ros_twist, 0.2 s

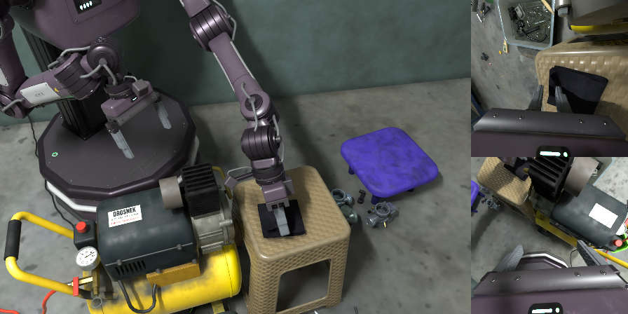R 345 -112 527, 34 0 -94, 0 -100 0, 110. L 685 -48 391, 47 -21 -86, -60 64 -48, 24. Camera 936 -498 1187, -44 51 -74, 78 62 -3

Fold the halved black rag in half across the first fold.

right_twist: {linear: {x: 0.000, y: 0.000, z: 0.000}, angular: {x: 0.00, y: 0.00, z: 0.00}}
right_gripper: {position: 0.110}
left_twist: {linear: {x: 0.018, y: -0.016, z: 0.004}, angular: {x: 0.00, y: -0.06, z: 0.00}}
left_gripper: {position: 0.024}
